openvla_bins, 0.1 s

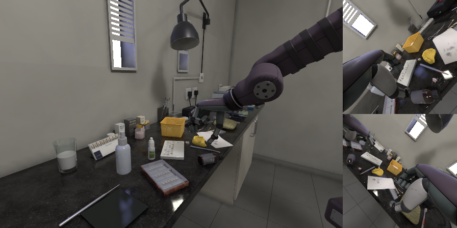R 344 -47 750, -25 93 26, -94 -30 17, 54, tips 15 8 140, 21 77 141, 4 77 140, -13 77 136, -27 80 120. L 103 68 575, -32 88 35, 59 47 -65, 58, tips 15 -6 140, 24 -78 141, 6 -78 140, -9 -33 70, -22 -32 62. Camera 1055, 2 -97 -23

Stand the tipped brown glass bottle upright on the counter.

128 128 128 128 128 128 122 128 128 128 128 128 128 128 128 128 128 128 128 128 128 128 133 131 125 108 135 140 128 128 128 128 128 128 128 128 128 128 128 128 128 128 128 128
